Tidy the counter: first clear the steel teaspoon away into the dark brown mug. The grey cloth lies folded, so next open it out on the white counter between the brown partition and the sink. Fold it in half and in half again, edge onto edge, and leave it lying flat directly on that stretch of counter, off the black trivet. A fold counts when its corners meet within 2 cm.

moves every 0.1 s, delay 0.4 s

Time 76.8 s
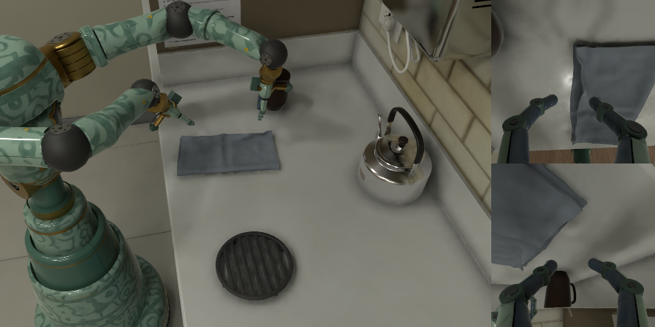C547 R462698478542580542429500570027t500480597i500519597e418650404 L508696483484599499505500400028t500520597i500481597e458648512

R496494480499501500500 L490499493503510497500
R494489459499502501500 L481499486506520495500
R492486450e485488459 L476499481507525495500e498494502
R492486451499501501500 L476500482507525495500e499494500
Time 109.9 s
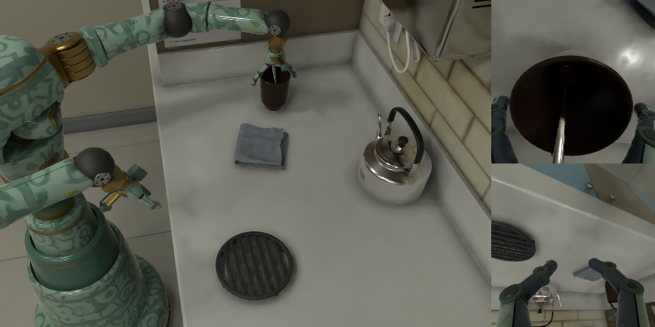C547 R454682400538587532437500577028t500480597i500519597e381644356 L519695515500600500405500470083t500558591i500442592e455653520

Lt500497502i500499500
L498499500t500495501i500509503
Lt500493502i500513504
Lt500492503i500517506
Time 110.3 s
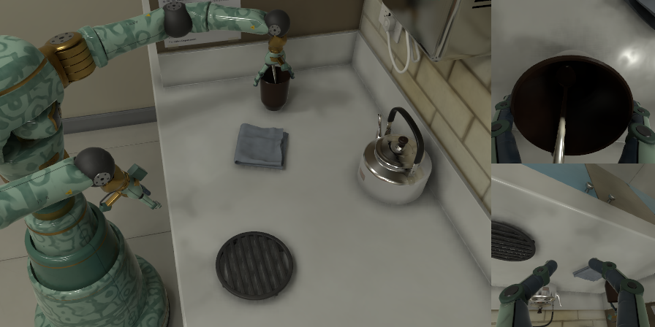C547 R454682400538587532437500577028t500480597i500519597e381644356 L519695515500600500405500470083t500553595i500447595e455653520

Lt500492503i500515505
Lt500491503
Lt500490503i500516504
Lt500490503i500519505
Lt500489503i500521505
Lt500488504i500523505
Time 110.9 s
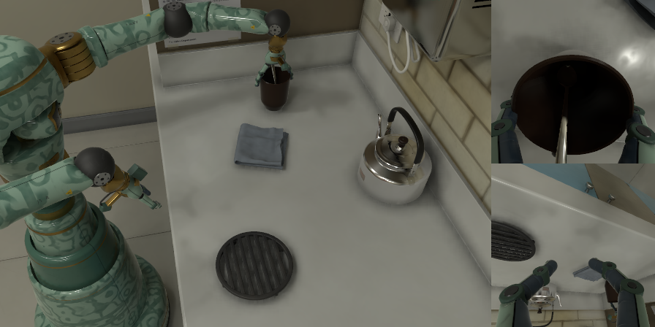C547 R454682400539587532437500577028t500480597i500519597e381644356 L519695515501600500405501470083t500547597i500452596e455653520

Lt500487504i500525505
Lt500485504i500527505
Lt500483504i500528504
Lt500482504i500530504
Lt500481504i500532504
L498499500t500480504i500533503
L498497500499500501500t500478503i500535502
L498495500t500477504i500537502
L498493499t500476503i500539501
L497490499t500476503i500541500
L497489499t500475503i500542500
L498489500t500474502i500544498
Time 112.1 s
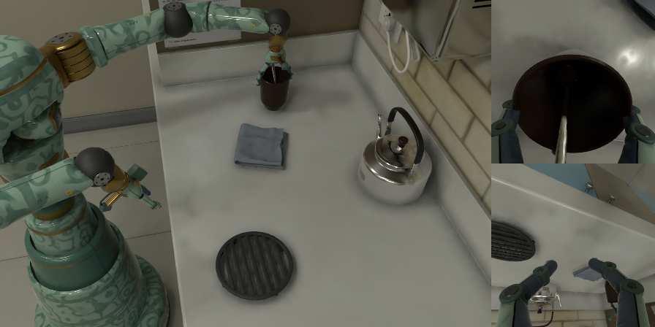C547 R454682400538587532437500577028t500480597i500519597e381644356 L519695515500600499405500470079t500545597i500455597e455652520

L498489500t500472502i500546498
Lt500471502i500548497
L498496499
hold
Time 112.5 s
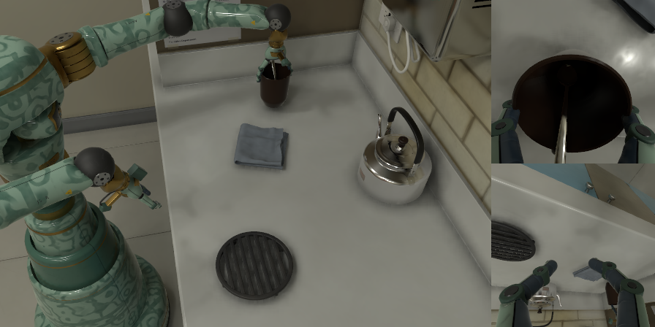C547 R454682400539587532437500577028t500480597i500519597e381644356 L519691515500600499405499470078t500544597i500455597e455651520

hold
L499491487e503493491
L500484474
L500481468
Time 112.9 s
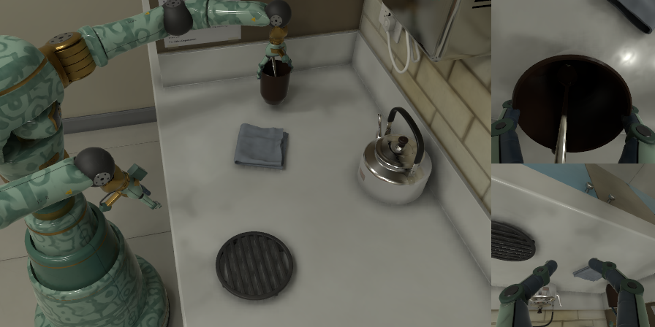C547 R454682400539587532437500577028t500480597i500519597e381644356 L519689515500600499405499470077t500543597i500456597e455651519

L498483466
L496487461
L493492455
L490496450
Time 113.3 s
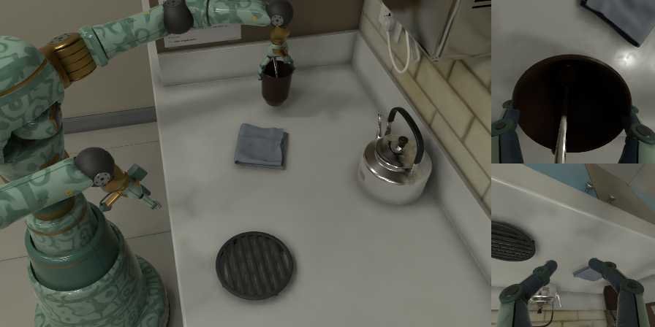C547 R454682400538587532437500577028t500480597i500519597e381644356 L520685508500600499405499470077t500543597i500456597e456648517

L488498449
L485499449
L480499451
L475499454
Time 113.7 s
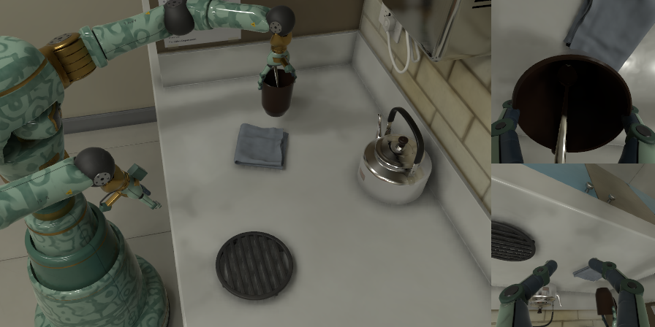C547 R454682400538587532437500577028t500480597i500519597e381644356 L518681488500600500405499470077t500543597i500456597e459645510

L471499456e502493488
L468499458e501493489
L466499459
L467501461
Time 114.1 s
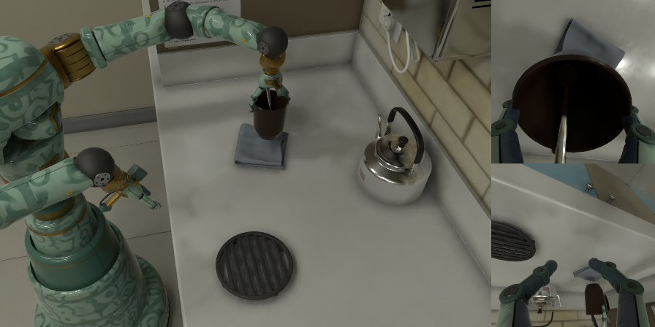C547 R454682400538587532437500577028t500480597i500519597e381644356 L511681467500600500405500470077t500543597i500456597e460644505

L469504464
L472510470
L475514475
L479516481
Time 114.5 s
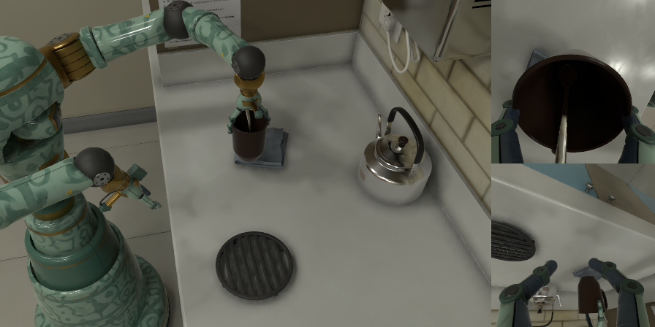C547 R454682400538587532437500577028t500480597i500519597e381644356 L498682449500600499405500470077t500543597i500456597e461642500

L484517486
L490516492
L496514498
L499509501
